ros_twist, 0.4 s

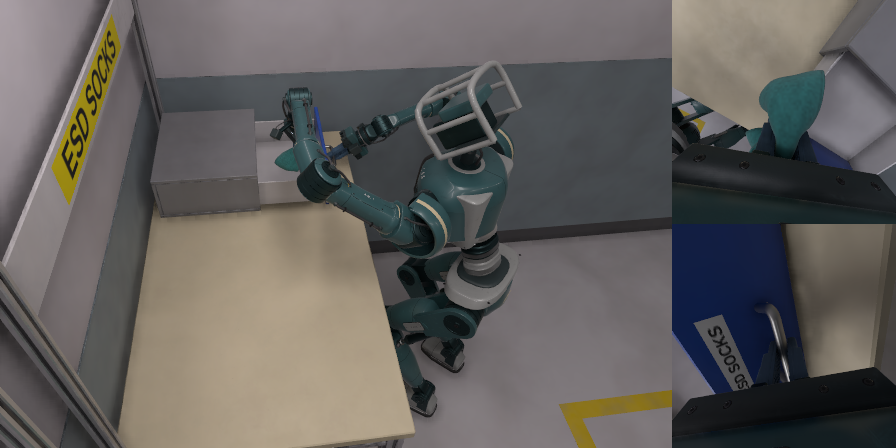R 516 -34 881, 58 57 -58, -41 -41 -82, 12. L 460 200 1040, 0 0 -100, 92 -39 0, 19. Base. Camera -316 1117 1993, 40 -58 -71, -80 -60 3

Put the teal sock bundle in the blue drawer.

right_twist: {linear: {x: -0.045, y: -0.043, z: 0.000}, angular: {x: 0.00, y: 0.00, z: 0.00}}
right_gripper: {position: 0.000}
left_twist: {linear: {x: 0.000, y: 0.000, z: 0.000}, angular: {x: 0.00, y: 0.00, z: 0.00}}
left_gripper: {position: 0.013}
cmd_vel: {linear: {x: 0.000, y: 0.000}, angular: {z: 0.000}}
